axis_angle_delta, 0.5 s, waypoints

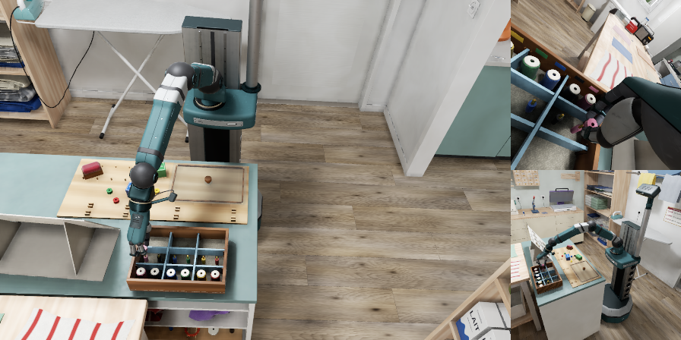R 784 -105 81, 0 0 -100, 99 -17 0, 13, tips 15 31 124, 22 58 126, 4 60 126. Base. Camera 1402 212 1133, -68 0 -73, -5 100 6

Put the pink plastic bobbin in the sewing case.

position: 0.3 0.2 -1.3; rotation: -0.06 -1.00 0.01 0.4; gripper: 0.0; thumb: 0.1 0.8 -0.2; index: -0.1 -0.6 -0.2; middle: 0.0 -0.4 -0.1
base: 0.0 0.0 0.0
